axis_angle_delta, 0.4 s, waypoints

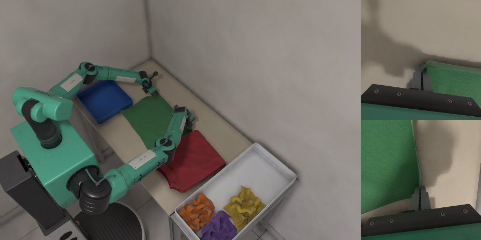R 790 25 27, 34 0 -94, 94 0 34, 2. L 791 399 27, 34 -1 -94, -7 -100 -2, 2. Base. Camera 27 -800 1543, 39 47 -79, 77 -64 0

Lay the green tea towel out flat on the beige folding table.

right position: 0.1 0.0 -0.1; rotation: -0.20 -0.98 0.00 0.2; gripper: 0.0
left position: 0.0 0.1 -0.1; rotation: 0.46 -0.71 0.53 0.6; gripper: 0.0
base: 0.0 0.0 0.0
